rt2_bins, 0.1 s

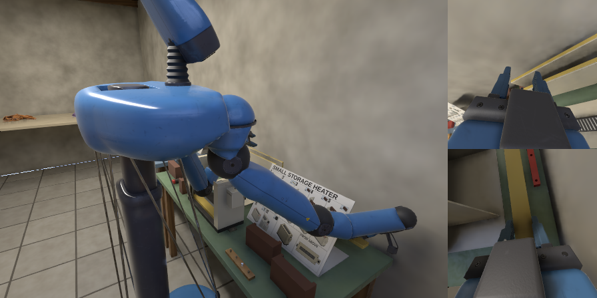R 640 -288 66, 0 67 -74, 100 1 0, 40. L 580 317 318, 87 18 -46, -25 -64 -73, 49. Base. Camera -229 -712 708, 48 81 -32, 86 -51 0

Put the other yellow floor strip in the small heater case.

0 126 120 130 127 129 121 254 128 128 128 128 128 128 123 128 128 128
